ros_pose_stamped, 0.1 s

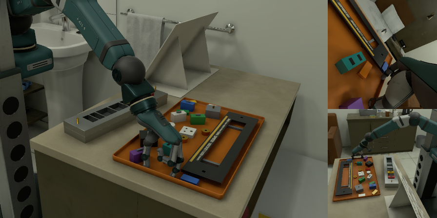R -158 -722 20, -24 0 -97, 1 -100 0, 35, tips 15 12 124, 15 81 125, 7 44 74. Base. Camera -727 -1008 475, 81 41 -43, 48 -88 6
pose: {position: {x: -0.1578, y: -0.7219, z: 0.0205}, orientation: {x: 0.993, y: 0.006, z: -0.120, w: 0.001}}
gripper: {position: 0.0353}
thumb: {thumb_x: 0.0152, thumb_y: 0.0122, thumb_z: 0.1240}
index: {index_x: 0.0150, index_y: 0.0812, index_z: 0.1254}
middle: {middle_x: 0.0067, middle_y: 0.0438, middle_z: 0.0737}
base: {forward: 0.0000, left: 0.0000, turn_left: 0.000}

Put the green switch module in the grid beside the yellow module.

pose: {position: {x: -0.1592, y: -0.7217, z: 0.0213}, orientation: {x: 0.993, y: 0.005, z: -0.119, w: 0.001}}
gripper: {position: 0.0361}
thumb: {thumb_x: 0.0151, thumb_y: 0.0121, thumb_z: 0.1239}
index: {index_x: 0.0150, index_y: 0.0819, index_z: 0.1254}
middle: {middle_x: 0.0067, middle_y: 0.0438, middle_z: 0.0738}
base: {forward: 0.0001, left: 0.0000, turn_left: 0.000}
